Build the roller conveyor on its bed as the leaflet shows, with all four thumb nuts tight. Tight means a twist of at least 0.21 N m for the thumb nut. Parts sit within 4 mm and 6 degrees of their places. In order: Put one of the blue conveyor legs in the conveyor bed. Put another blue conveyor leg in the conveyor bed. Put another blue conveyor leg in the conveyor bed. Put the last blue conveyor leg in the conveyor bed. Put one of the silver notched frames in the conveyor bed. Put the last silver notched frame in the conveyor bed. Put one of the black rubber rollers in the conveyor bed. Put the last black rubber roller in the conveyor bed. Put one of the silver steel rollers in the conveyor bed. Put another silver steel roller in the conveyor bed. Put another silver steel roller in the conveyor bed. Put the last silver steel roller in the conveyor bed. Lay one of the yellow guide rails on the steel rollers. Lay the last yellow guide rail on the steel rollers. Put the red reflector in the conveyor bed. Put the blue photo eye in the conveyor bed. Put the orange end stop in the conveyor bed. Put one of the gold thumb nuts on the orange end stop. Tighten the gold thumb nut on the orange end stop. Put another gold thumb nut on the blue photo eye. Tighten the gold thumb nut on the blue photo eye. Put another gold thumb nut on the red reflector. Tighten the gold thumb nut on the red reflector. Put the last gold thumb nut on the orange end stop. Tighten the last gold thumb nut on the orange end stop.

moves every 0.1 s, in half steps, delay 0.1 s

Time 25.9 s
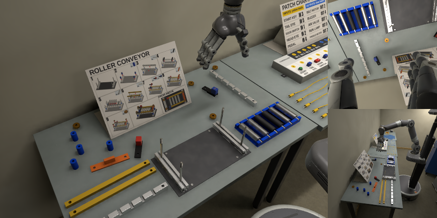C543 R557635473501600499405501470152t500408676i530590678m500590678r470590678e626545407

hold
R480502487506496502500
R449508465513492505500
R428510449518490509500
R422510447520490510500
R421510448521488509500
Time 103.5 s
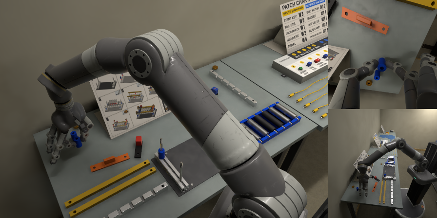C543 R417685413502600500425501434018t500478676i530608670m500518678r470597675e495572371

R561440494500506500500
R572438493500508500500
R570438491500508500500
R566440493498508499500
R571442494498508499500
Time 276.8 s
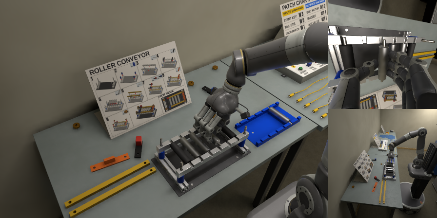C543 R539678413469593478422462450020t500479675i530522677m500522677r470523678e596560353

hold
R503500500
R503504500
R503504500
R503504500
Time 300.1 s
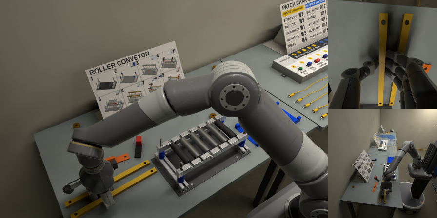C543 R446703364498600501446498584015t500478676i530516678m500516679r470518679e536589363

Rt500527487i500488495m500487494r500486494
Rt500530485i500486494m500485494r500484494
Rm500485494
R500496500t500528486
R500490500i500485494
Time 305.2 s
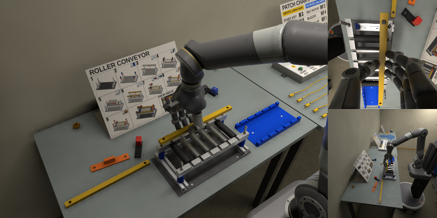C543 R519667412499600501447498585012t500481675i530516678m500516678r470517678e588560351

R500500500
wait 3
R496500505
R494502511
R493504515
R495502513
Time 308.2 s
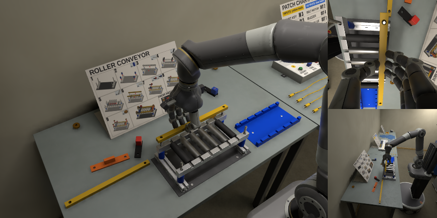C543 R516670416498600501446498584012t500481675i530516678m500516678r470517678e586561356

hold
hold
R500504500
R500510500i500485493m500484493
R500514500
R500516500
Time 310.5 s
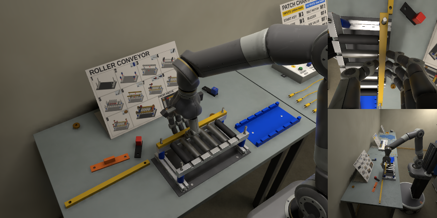C543 R516678416498600501446498584017t500478675i530518677m500519678r470519678e584562359

Rt500495500i500505500m500505500r500505500
Rt500497500
Rm500503500
hold
Ri500501501
hold
R500498500
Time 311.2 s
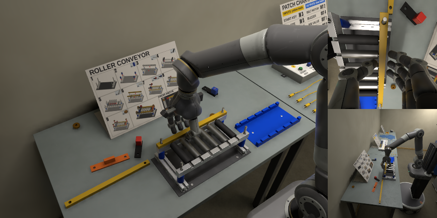C543 R516679417498600501446498584026t500474675i530524678m500524678r470524678e583562359

R500488500
R498476499
R497464498
R494458495
R492456494
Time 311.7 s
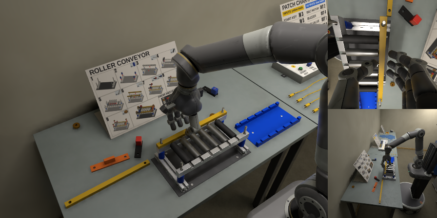C543 R515671416498600501446498584027t500474675i530524678m500524678r470524678e585561356

R491460495
R494476498
hold
hold
hold
R479498488
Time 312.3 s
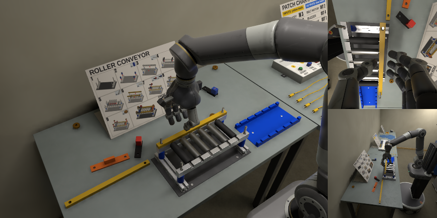C543 R514666415498600501446498584027t500474675i530524678m500524678r470524678e586561355

R457494477
R447492471
R445494470
R436498465
R426504462
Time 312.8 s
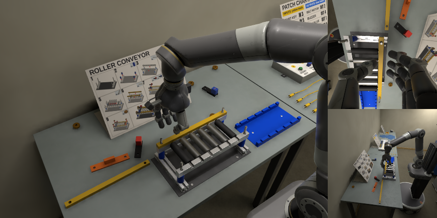C543 R502664409498600501446498584027t500474675i530524678m500524678r470524678e580563357

R421506458
R421504458
R421502455
R421506455
R421522458
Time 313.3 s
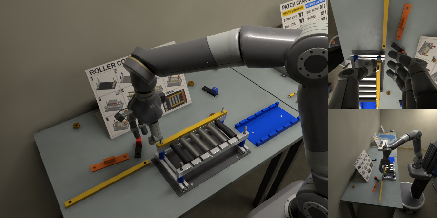C543 R479665397499600501446499584027t500474675i530524678m500524678r470524678e567568362

R422538460e446532521
R425544459
R428542462500498503500
R428544459
R428546456
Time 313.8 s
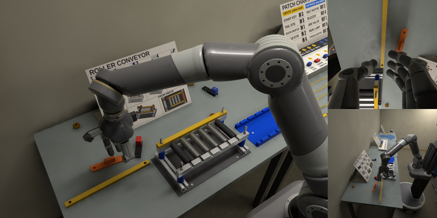C543 R458676385499600501446499584027t500474675i530524678m500524678r470524678e550578365

R426546458
R431544461
R453544473
R474544485
R485542493
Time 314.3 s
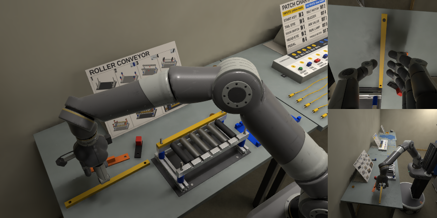C543 R442688375499600501446499584027t500474675i530524678m500524678r470524678e536590364

R487538495
R491524495
hold
hold
hold
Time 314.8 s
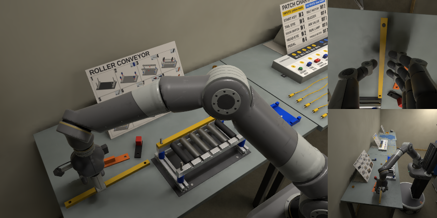C543 R439695374498600501446498584027t500474675i530524678m500524678r470524678e533592365

hold
R502522501
R502540501
R500536503
R500518503499500502500
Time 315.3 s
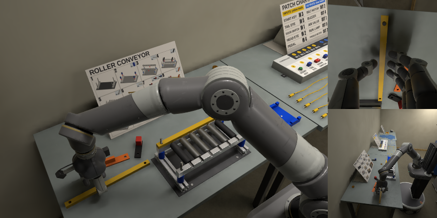C543 R439701374498600501446498584027t500474675i530524678m500524678r470524678e532594365

R502510501
R501510498
hold
Rt500499501
R500502500
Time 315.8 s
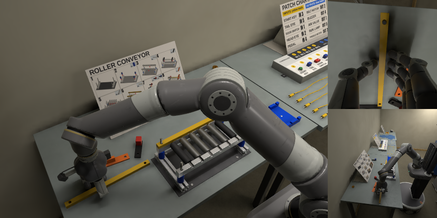C543 R439703374498600500446498584026t500475676i530524678m500524678r470524678e532595366

Rt500498501
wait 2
Rt500504501i500494500m500495500r500495500
Rt500504500
R500504500t500505500i500494500m500495500r500495500
Rt500505500i500494500m500495500r500495500
Rt500505500i500494500m500495500r500495500
Rt500500499i500499499m500495500r500495500
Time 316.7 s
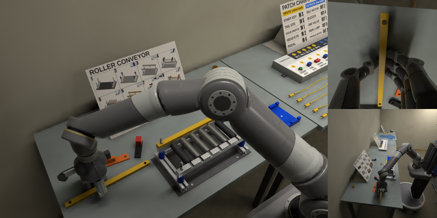C543 R439703374498600500446499584016t500479676i530517679m500518678r470518678e532595366

Rt500505498i500496498m500498499r500497499
Rt500517493i500490496m500493497r500492497
Rt500528487i500485494m500488494r500487494
Rt500530485i500484493m500486494r500485493
Rt500529486i500484494
R499498502
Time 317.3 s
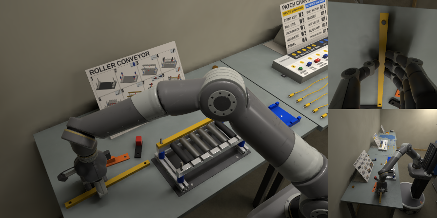C543 R439703374498600500446499584012t500480675i530515678m500515677r470515678e532595366

R500494500
R500486500
R500478500
R500474500
R500476500
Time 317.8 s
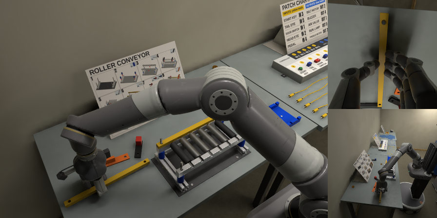C543 R439700374497600500446498584012t500480675i530515678m500515677r470516678e533593365

R500480500
hold
hold
hold
hold
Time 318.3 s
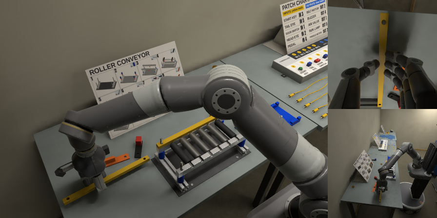C543 R439697374497600500446498584012t500480675i530515678m500515677r470516678e533592365

R505472497
R508444493
R511430493
R511434493e519478495
R511436493
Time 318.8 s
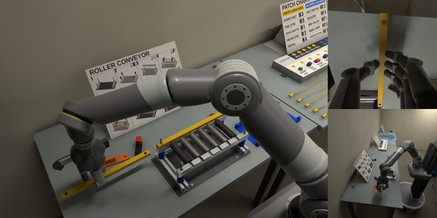C543 R441683373497600500446498584012t500480675i530515678m500515677r470516678e538587363

R512436491
R520440490
R531448489
R537450488
R537452491
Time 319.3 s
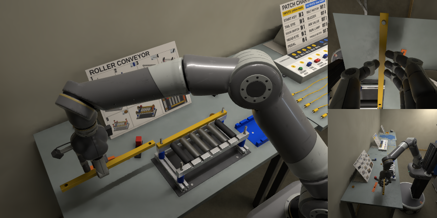C543 R448667370497600500446498584012t500481675i530515678m500515677r470516678e547579360

R549472503
R563492517
R573500524
R576500526
R574502525
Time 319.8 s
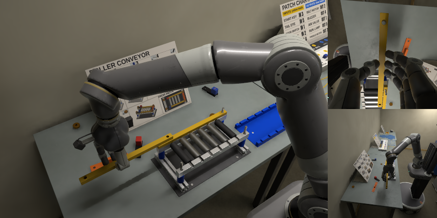C543 R465664374497600500446498584012t500481675i530515678m500515677r470516678e562569357

R573502524
R573502524
R573500524
R570498524
R570498524
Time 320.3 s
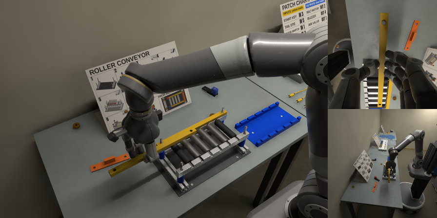C543 R485664381497600500446498584012t500481675i530515678m500515677r470516678e577563352

R571500523
R574500522
R571498523
R571496523
R573496524
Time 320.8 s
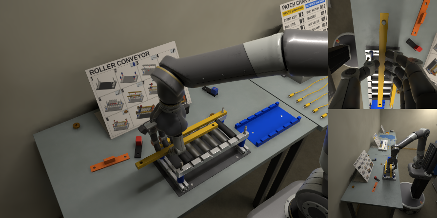C543 R505664387497600500446498584012t500481675i530515678m500515677r470516678e589559344

R574498522
R573500524
R568502523
R550504517
R531508509
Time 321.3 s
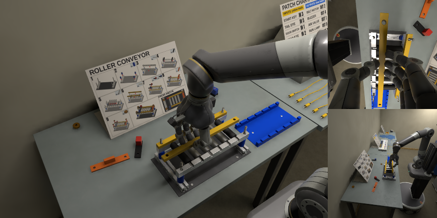C543 R523665393497600500446498584012t500481675i530515678m500515677r470516678e598558336

R522508507
R522508507
R522508507
R521508506
hold
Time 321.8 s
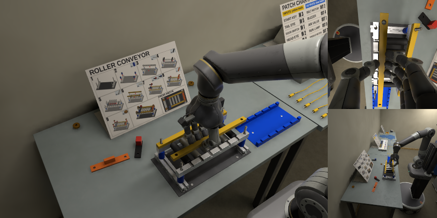C543 R530667395497600500446498584012t500481675i530515678m500515677r470516678e599558334

hold
hold
R500500500
hold
R504500495
R507502491500502500500
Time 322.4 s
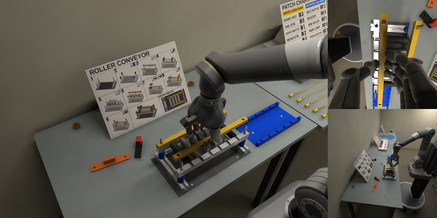C543 R530667395497600500446498584012t500481675i530515678m500515677r470516678e599558334

R508502486
R507502488t500527487m500486494r500484493
R507502488
R509502489
R506500492
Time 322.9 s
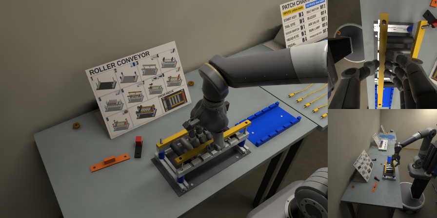C543 R532668392497600500446498584012t500481675i530515678m500515677r470515678e602558331

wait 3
R500500500
hold
R500502500
hold
hold
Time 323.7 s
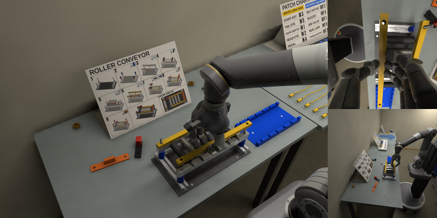C543 R533668391497600500446498584012t500481675i530515678m500515677r470515678e602558331

R500502500
R500504500
R500506500
R500506500
R500506500
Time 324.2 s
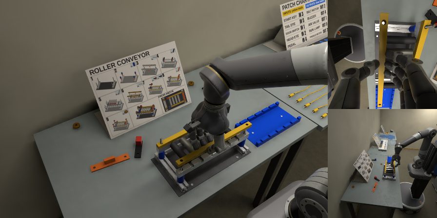C543 R533670391497600500447498584012t500481675i530515678m500515677r470515678e601558331

R500506500
R500504500
hold
hold
R500504500
R500508500
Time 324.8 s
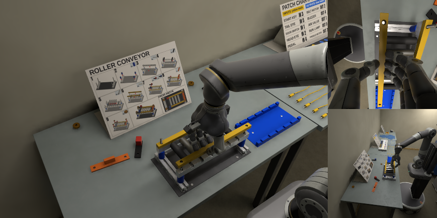C543 R532671391497600500446498584012t500481675i530515678m500515677r470515678e601558332

R500510500
R500510500
R501510498
R501510498
R500510500
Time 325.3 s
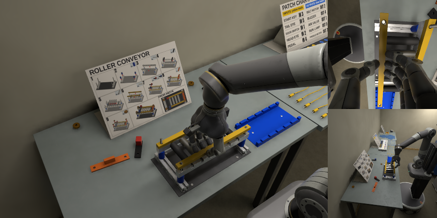C543 R533674391497600500446498584012t500481675i530515678m500515677r470515678e600558333

R500512500
R500510500499500502500
R500506500
R500506500
R500506500
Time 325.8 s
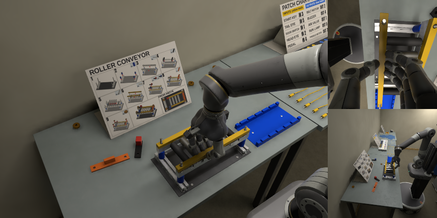C543 R532676391497600500446499584012t500481675i530515678m500515677r470515678e599558334

R501504498
hold
hold
R500504500
R502506501t500521491i500487495m500489495r500488495
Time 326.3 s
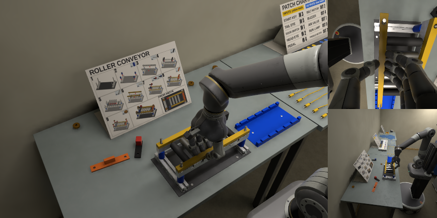C543 R532677391497600500446498584012t500481675i530515678m500515677r470515677e599558334

Rt500507498i500496499m500496499r500496499
R501506498t500499500i500501500m500501500r500501500
Rt500498499i500502500m500502500r500502500
Rt500498499i500504500m500504500r500504500
Rt500497499i500505500m500505500r500505501
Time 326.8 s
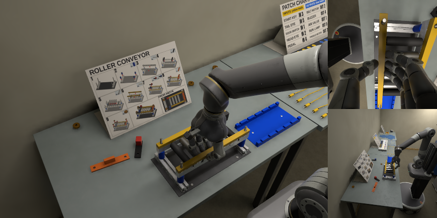C543 R532677391496600500446498584017t500477675i530516678m500517677r470516676e599558334

Rt500497500i500510500m500506500r500509501
Rt500497501i500511501m500505501r500511503
Ri500510501r500511503
Ri500506501r500509503
R500502500i500502500m500501500
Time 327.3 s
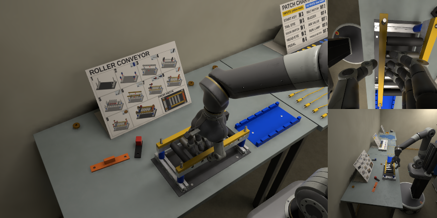C543 R533677391497600500447498584027t500474676i530527678m500524678r470523677e599558334

R500492503i500499500r500507502
R499478504i500497500
R495464506r500499500
R491454511i500498500r500496499
R492452514
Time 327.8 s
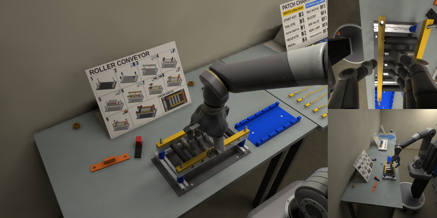C543 R532670392496600500446498584027t500474676i530525678m500524678r470527679e600558332

R492456514
R494472508
hold
hold
hold
R473500515501488498500t500496500i500503500m500504500r500503500
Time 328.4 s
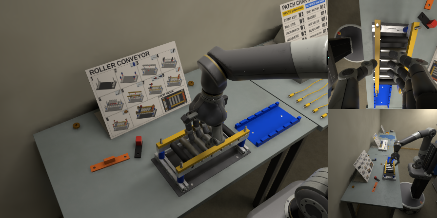C543 R530664394497600500446498584028t500474676i530525678m500524678r470525678e601558332

R447498529500476497500
R433498534498474499500i500503500
R433496534500474500500t500498500
R434496535500472500500
R433500537500474500500
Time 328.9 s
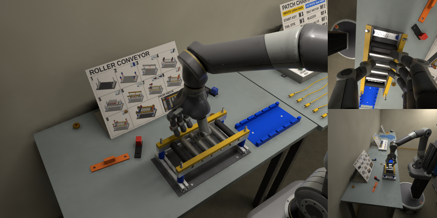C543 R515663402498600499429500571035t500470676i530528678m500528678r470528678e589560347

R433500537500474500500
R436500533501474498500
R436500533501474498500
R437502532500472500500
R445512528500472503500
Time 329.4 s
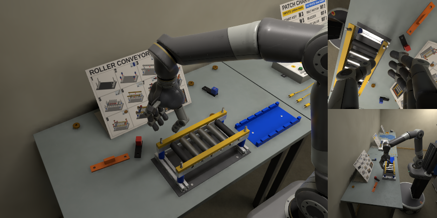C543 R497663411501600498414502550036t500469676i530528678m500528678r470528678e575565362

R451520523502470504500
R456524521502470504500
R457524522502470504500
R457526522502470504500e478524538
R458526521502470504500
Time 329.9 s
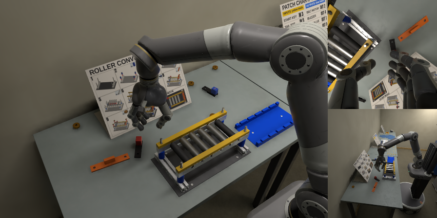C543 R484669418499600499403500523036t500469676i530528678m500528678r470528678e566572372

R460528522500470503500
R461528520499472504500
R473534515500482503500
R487538507
R492540504
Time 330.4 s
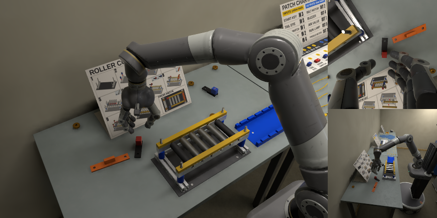C543 R475677423498600498400498501036t500469676i530528678m500528678r470528678e560579380

R492542504
R492540504
R493538502
R496524502
hold
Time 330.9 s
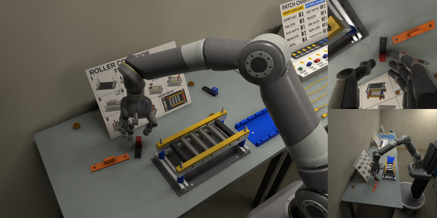C543 R472688424498600498400498501036t500469676i530528678m500528678r470528678e556583383

hold
hold
hold
R498512499
R498522499500500503500
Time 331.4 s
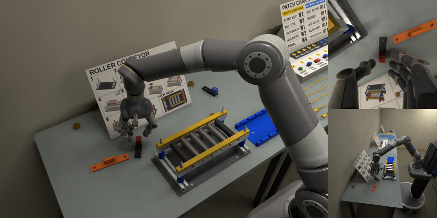C543 R472689424497600498400497501036t500469676i530528678m500528678r470528678e556583383

R497528500
R499524502502502501500
R497520500
R498516499
R502514501
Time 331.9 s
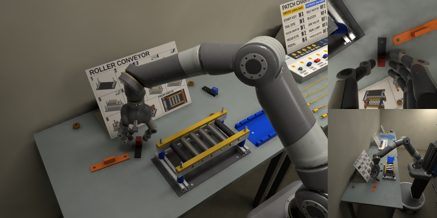C543 R471696424496600499400496502036t500469676i530528678m500528678r470528678e555585384

R502514501
R502516501
R500514500
R500508500
hold
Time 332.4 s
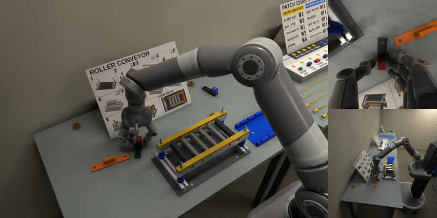C543 R472699424496600499400496502036t500469676i530528678m500528678r470528678e554586385

hold
Rt500504500i500496500m500495500r500496500
Rt500505500i500495500r500495500
Rt500505500i500495500m500495500r500495500
Rt500505500i500495500m500495500r500495500
Rt500505500i500495500m500495500r500495500
